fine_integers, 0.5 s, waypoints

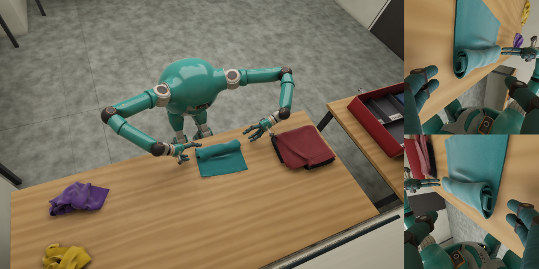R 468 -165 887, 0 82 -57, 0 -57 -82, 104, tips 0 -60 146, 12 61 147, -12 61 147. L 477 181 888, 0 -82 -57, -1 -57 82, 100, tips 0 59 145, 12 -58 147, -12 -58 147. Base. Camera 1103 -476 2130, -48 27 -83, 37 92 8
46777,-16450,88710,-21811,10,-23,10395,0,-6043,14556,1151,6059,14721,-1152,6065,14709,47730,18122,88847,21777,-105,55,9959,0,5909,14523,1152,-5750,14666,-1152,-5771,14668,0,0,0

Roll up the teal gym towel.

46757,-16445,88687,-19249,-11548,-6039,10809,0,-6309,14496,1152,6248,14696,-1151,6240,14685,47711,18102,88767,19238,-11688,6076,10258,0,6038,14494,1151,-5911,14631,-1152,-5930,14630,-3,1,0
